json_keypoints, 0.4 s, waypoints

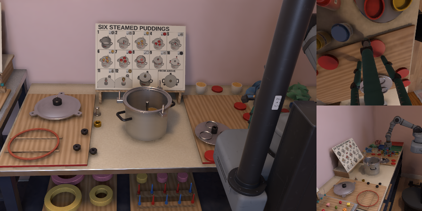R 472 -121 30, 0 -1 -100, -90 -44 0, 80. Base. Camera -600 474 864, 83 -12 -54, -10 -99 7
{"arm": {"points": [472.7, -120.5, 149.9, 517.2, -99.1, 29.7, 427.5, -143.2, 30.2]}, "base": [0.0, 0.0, 0.000]}

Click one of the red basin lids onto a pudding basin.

{"arm": {"points": [472.9, -121.4, 141.7, 517.6, -99.9, 21.5, 427.8, -144.1, 21.9]}, "base": [0.0, 0.1, 0.000]}
